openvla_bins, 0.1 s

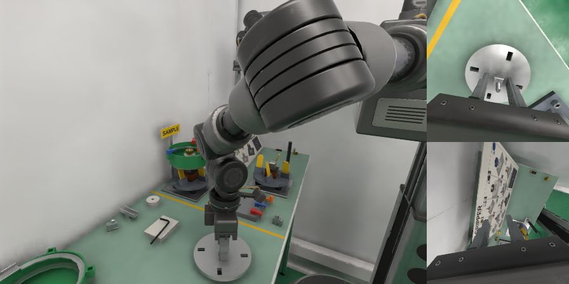R 148 -270 1053, -1 95 32, 100 2 0, 36. L 23 257 524, -2 95 32, 4 32 -95, 38. Base. Camera 442, 1 -95 -32

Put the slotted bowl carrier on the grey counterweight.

128 128 128 128 128 128 83 128 128 128 128 128 128 0 128 128 128
